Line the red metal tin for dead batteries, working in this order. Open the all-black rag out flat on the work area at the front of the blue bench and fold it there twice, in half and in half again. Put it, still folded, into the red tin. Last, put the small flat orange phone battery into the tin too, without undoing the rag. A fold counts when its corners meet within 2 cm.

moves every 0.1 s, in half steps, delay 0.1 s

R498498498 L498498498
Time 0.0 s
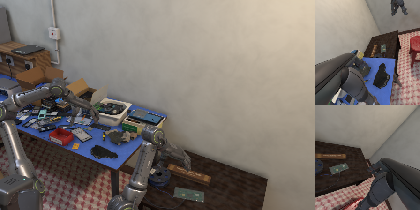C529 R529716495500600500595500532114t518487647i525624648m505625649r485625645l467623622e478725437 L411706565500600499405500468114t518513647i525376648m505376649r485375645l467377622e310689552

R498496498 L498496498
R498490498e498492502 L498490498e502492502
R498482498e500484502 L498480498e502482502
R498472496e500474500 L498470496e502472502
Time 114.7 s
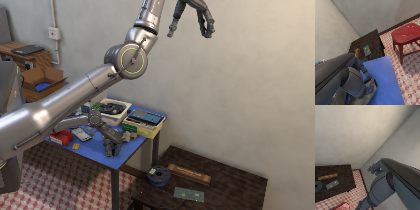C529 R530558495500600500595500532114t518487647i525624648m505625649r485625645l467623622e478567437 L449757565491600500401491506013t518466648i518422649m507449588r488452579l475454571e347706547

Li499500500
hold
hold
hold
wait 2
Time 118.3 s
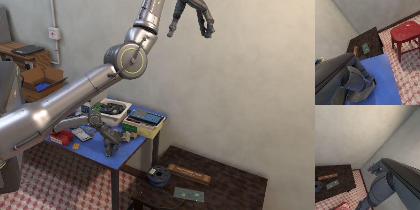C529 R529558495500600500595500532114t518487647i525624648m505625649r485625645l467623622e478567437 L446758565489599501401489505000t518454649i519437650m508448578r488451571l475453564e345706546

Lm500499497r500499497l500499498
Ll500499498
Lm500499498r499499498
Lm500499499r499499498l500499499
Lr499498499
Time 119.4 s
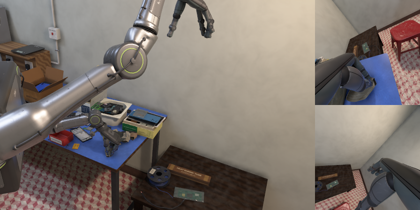C529 R529558495500600500595500532114t518487647i525624648m505625649r485625645l467623622e478567437 L446757565486599501401485504000t518454649i519437650m508447575r488449567l474450560e346706546

L498500496501496538500t501508499i499490500m500501510r500503510l500501506
L494500498t500512499i498486500m500499509r500502506l501502506
L490498498502500510500t500514500i498481500m500500507l500501503
L486498498500500490500t500508500i498483500m500500503r500500502l500500502
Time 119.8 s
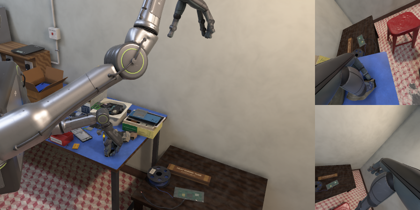C529 R530558495500600500595500532114t518487647i525624648m505625649r485625645l467623622e478567437 L445757564468595501405468502005t518462648i519432648m508447585r488452575l474453567e357707546

L484500500501500476500t500502500i498484500l500500502
L482502500499500466500i498487500m499501501r500500502
L482504500499500462500i498489501r500500502l501500502
R500500496 L484506498499500462500i498492502
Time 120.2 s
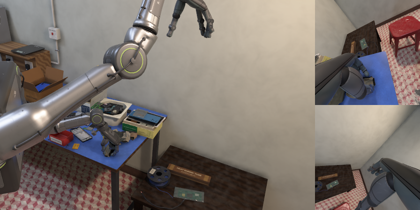C529 R529558495500600500595500532114t518487647i525624648m505625649r485625645l467623622e478567437 L443757564481598501402481502016t518467648i518419647m507448588r488452577l474453569e349707546

L488506498499500464500i498495502l501500501
L492504498501500474500i499497502
Li499499502l500501501
Li499501501m500500501
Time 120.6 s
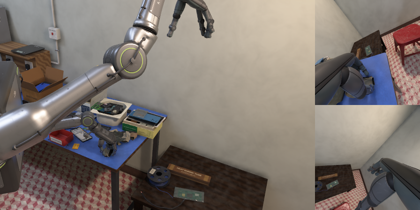C529 R529558495500600500595500532114t518487647i525624648m505625649r485625645l467623622e478567437 L442758564499600500400499502017t518467648i517416649m507449588r488452578l475453570e336706545

Li500502501
hold
Li500502500
R496498496 L496504498500504498500t500501500i499500500
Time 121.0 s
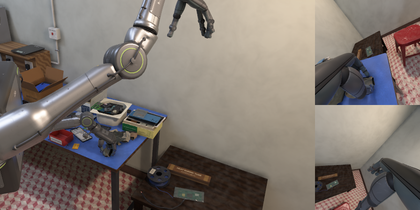C529 R530558495500600500595500532114t518487647i525624648m505625649r485625645l467623622e478567437 L443758564501600500400501502015t518467648i517419650m507449588r488452578l474454571e335706545

L494504496498512496500i500501500
L494504494498516494500t500498500i501506499
Lt500497500i501508499
Li501508500
